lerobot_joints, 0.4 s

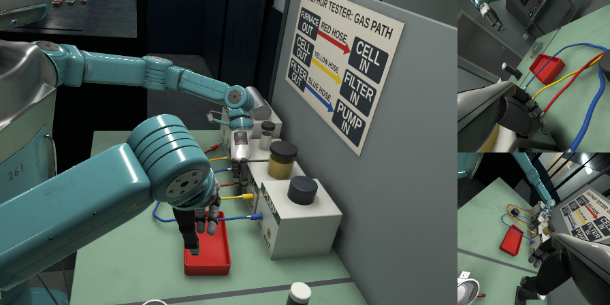R joints 111 51 -74 84 114 -80 -47, 566 -236 252, 16 -2 -99, 16 99 0, 30, tips 15 24 124, 21 69 125, 4 69 125. L joints 89 42 -77 71 112 -61 -65, 624 201 61, 16 -6 -99, -14 99 -8, 5, tips 19 -35 125, 23 -56 126, 4 -55 126. Torso joints 206. Base. Camera 600 -660 656, -1 86 -51, 99 8 11
{"right_j1.pos": 110.8, "right_j2.pos": 50.9, "right_j3.pos": -74.5, "right_j4.pos": 83.8, "right_j5.pos": 114.0, "right_j6.pos": -80.3, "right_j7.pos": -47.5, "right_grip.pos": 31, "right_thumb_x.pos": 15.4, "right_thumb_y.pos": 24.0, "right_thumb_z.pos": 124.1, "right_index_x.pos": 21.3, "right_index_y.pos": 69.2, "right_index_z.pos": 125.2, "right_middle_x.pos": 4.2, "right_middle_y.pos": 69.0, "right_middle_z.pos": 124.8, "left_j1.pos": 88.7, "left_j2.pos": 42.1, "left_j3.pos": -76.7, "left_j4.pos": 71.0, "left_j5.pos": 111.5, "left_j6.pos": -61.3, "left_j7.pos": -65.2, "left_grip.pos": 6, "left_thumb_x.pos": 18.7, "left_thumb_y.pos": -35.1, "left_thumb_z.pos": 124.5, "left_index_x.pos": 22.5, "left_index_y.pos": -56.3, "left_index_z.pos": 125.8, "left_middle_x.pos": 3.9, "left_middle_y.pos": -54.9, "left_middle_z.pos": 125.9, "t1.pos": 205.6, "forward.pos": 0.0, "left.pos": 0.0, "turn_left.pos": 0.0}

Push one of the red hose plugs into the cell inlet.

{"right_j1.pos": 110.9, "right_j2.pos": 50.9, "right_j3.pos": -74.5, "right_j4.pos": 83.7, "right_j5.pos": 114.1, "right_j6.pos": -80.4, "right_j7.pos": -47.5, "right_grip.pos": 32, "right_thumb_x.pos": 15.4, "right_thumb_y.pos": 23.6, "right_thumb_z.pos": 124.5, "right_index_x.pos": 21.1, "right_index_y.pos": 69.8, "right_index_z.pos": 125.3, "right_middle_x.pos": 4.1, "right_middle_y.pos": 69.7, "right_middle_z.pos": 125.1, "left_j1.pos": 88.9, "left_j2.pos": 43.8, "left_j3.pos": -77.7, "left_j4.pos": 74.3, "left_j5.pos": 110.8, "left_j6.pos": -59.2, "left_j7.pos": -63.3, "left_grip.pos": 0, "left_thumb_x.pos": 16.8, "left_thumb_y.pos": -53.5, "left_thumb_z.pos": 117.7, "left_index_x.pos": 20.3, "left_index_y.pos": -43.1, "left_index_z.pos": 120.6, "left_middle_x.pos": 4.4, "left_middle_y.pos": -48.0, "left_middle_z.pos": 122.9, "t1.pos": 205.2, "forward.pos": 0.2, "left.pos": 0.0, "turn_left.pos": 0.0}
